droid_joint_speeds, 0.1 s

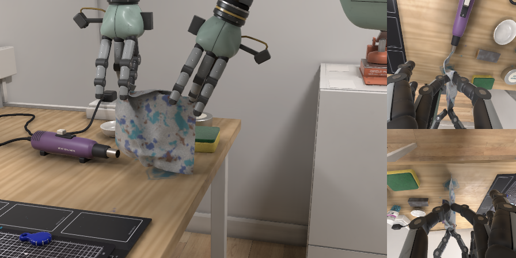R joints 90 -9 -96 106 -71 -21 63, 364 211 159, 22 33 -92, -76 65 5, 0, tips 0 -12 144, 23 80 144, 0 6 145, -23 80 144. L joints 115 56 -121 118 -75 7 -75, 459 305 176, 0 0 -100, 72 -69 0, 0, tips 0 10 146, 23 -77 145, 0 -5 148, -23 -78 145. Torso joints 718. Camera -371 639 366, 82 -48 -31, -50 -86 -1

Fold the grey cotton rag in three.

[0.15, 0.10, 0.05, 0.12, 0.03, 0.15, 0.07, 1.00, 0.000, 0.000, 0.000, 0.000, 0.000, 0.000, 0.000, 0.000, 0.000, 0.000, 0.000, 0.000, 0.09, -0.05, 0.04, -0.01, -0.07, 0.11, 0.03, 1.00, 0.000, 0.000, 0.000, 0.000, 0.000, 0.000, 0.000, 0.000, 0.000, 0.000, 0.000, 0.000, -0.008]
